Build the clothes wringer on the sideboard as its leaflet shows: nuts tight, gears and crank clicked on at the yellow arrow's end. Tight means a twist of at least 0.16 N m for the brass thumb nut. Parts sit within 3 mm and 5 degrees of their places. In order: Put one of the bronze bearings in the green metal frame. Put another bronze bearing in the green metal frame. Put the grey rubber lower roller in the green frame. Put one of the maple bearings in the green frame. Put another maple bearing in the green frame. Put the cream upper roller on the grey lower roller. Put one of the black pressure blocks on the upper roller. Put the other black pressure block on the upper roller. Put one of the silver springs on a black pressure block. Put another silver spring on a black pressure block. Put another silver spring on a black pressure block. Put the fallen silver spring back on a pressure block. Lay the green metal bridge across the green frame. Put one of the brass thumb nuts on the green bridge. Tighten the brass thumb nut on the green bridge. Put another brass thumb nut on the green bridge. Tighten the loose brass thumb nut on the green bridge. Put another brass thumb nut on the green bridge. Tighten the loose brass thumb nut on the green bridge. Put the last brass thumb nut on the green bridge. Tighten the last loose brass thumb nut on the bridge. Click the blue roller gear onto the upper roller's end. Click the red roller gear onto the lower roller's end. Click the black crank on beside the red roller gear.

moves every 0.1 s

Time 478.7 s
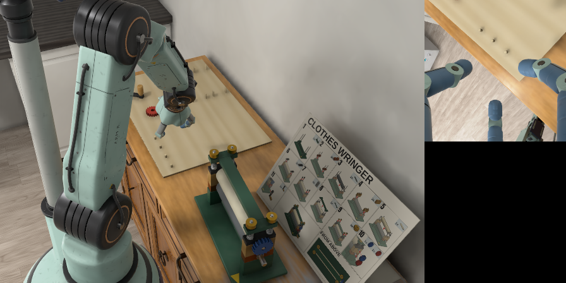C542 R469717512483587547545549425059t500462647i532519647m468519647e458597430

R484524558489499495500
R483524556488499495500t500499500
R483524556488499495500i501501500m499500500
R484524556489499495500t500499500m499500500
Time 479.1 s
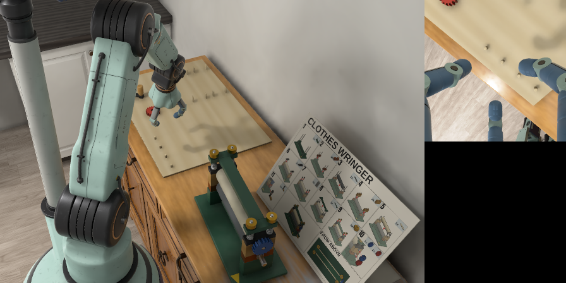C542 R463728536489595529549531419061t500462647i533519647m467519647e457610454

R484526557489499495500
R485526556489499495500t500499500
R485525555489499495500
R486523552490499495500
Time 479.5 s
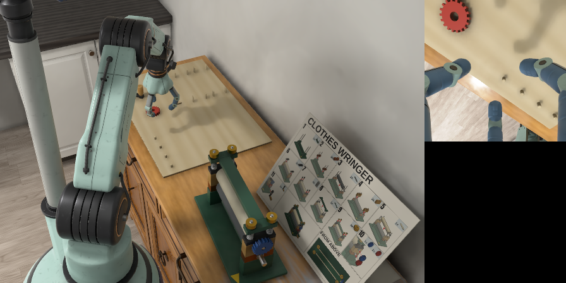C542 R456738560495599511552512415062t500461647i534520647m466519647e452633478

R488524544491498496500
R491526535493499497500
R495523520497500498500
R497518508
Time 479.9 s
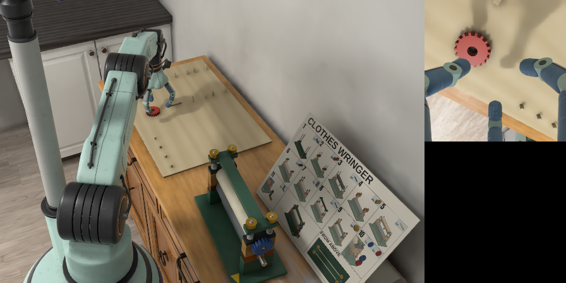C542 R453749575500600499553499415063t500460647i534520647m466519647e448663491

R499509502
hold
R500501501500500500500
hold
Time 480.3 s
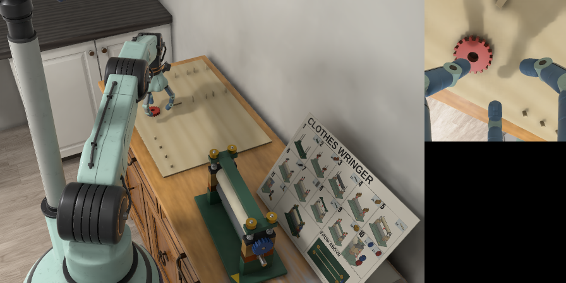C542 R452752575500600500553500415063t500460647i534520647m466519647e448665492

R500500500
hold
B500504500
B499512500
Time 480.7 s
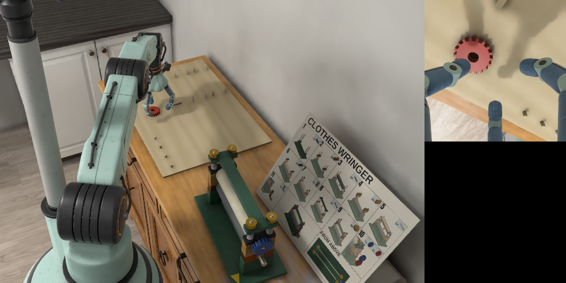C542 R452751575500600500553500415063t500460647i534520647m466519647e447665492

B498519500
B497521500
B498517500
B499509500
